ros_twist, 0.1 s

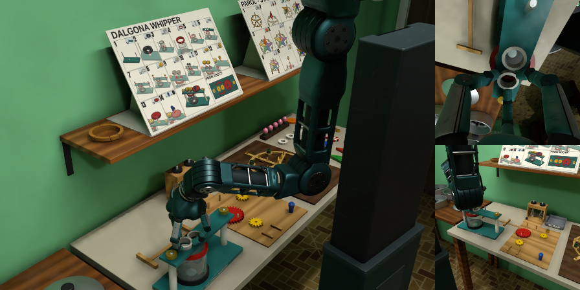R 253 256 940, 5 7 -100, -100 5 -4, 34, tips 0 -25 152, 22 13 151, -22 13 152. Base. Camera -524 797 1698, 68 -57 -45, -64 -77 0

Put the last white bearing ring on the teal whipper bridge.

twist: {linear: {x: 0.000, y: 0.000, z: 0.000}, angular: {x: 0.00, y: 0.00, z: 0.00}}
gripper: {position: 0.041}
thumb: {thumb_x: 0.000, thumb_y: -0.014, thumb_z: 0.001}
index: {index_x: 0.000, index_y: 0.000, index_z: 0.000}
middle: {middle_x: 0.000, middle_y: 0.000, middle_z: 0.000}
cmd_vel: {linear: {x: 0.000, y: 0.000}, angular: {z: 0.00}}
